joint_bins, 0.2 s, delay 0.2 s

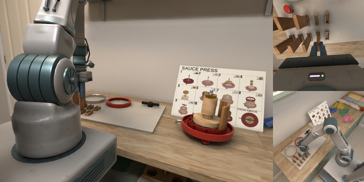R joints -21 26 15 118 -11 36 39, 426 237 112, 0 0 -100, 8 -100 0, 9. Torso joints 580. Base. Camera -193 -337 344, 89 38 -24, 41 -91 4

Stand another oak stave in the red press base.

133 119 131 124 132 140 120 1 128 128 128 128
